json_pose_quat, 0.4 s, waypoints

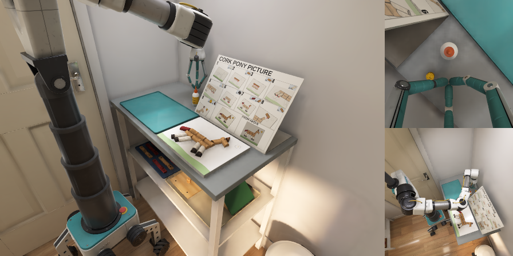R 639 -70 84, -2 0 -100, -16 99 0, 3, tips 0 -8 199, 7 4 200, -7 4 200. Base. Camera -180 -805 532, 61 57 -55, 68 -73 0
{"arm": {"position": [0.639, -0.070, 0.084], "rotation": [0.008, 0.078, -0.997, -0.001], "gripper": 0.003, "thumb": [0.000, -0.008, 0.199], "index": [0.007, 0.004, 0.200], "middle": [-0.007, 0.004, 0.200]}, "base": [0.000, 0.000, 0.000]}

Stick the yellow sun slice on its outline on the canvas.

{"arm": {"position": [0.675, -0.085, 0.030], "rotation": [0.000, 0.075, -0.997, 0.000], "thumb": [0.000, -0.009, 0.200]}}
